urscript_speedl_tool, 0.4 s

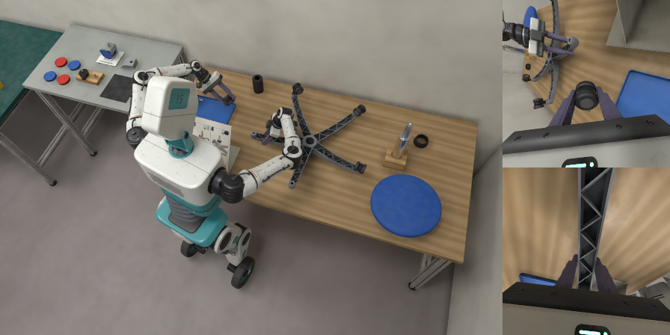R -86 1733 1161, -43 90 6, -14 0 -99, 38. L -265 1624 1352, 61 74 -27, -79 59 -16, 49. Base. Camera 1806, -8 87 50, 100 9 0

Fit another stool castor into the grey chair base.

speedl(in_tool([0.001, -0.076, -0.028, 0.16, -0.09, 0.30]), a=5) # right
rq_move(254) # right
speedl(in_tool([0.045, -0.050, 0.029, 0.10, 0.14, -0.68]), a=5) # left
rq_move(177) # left
set_base([0.000, 0.000, 0.000])
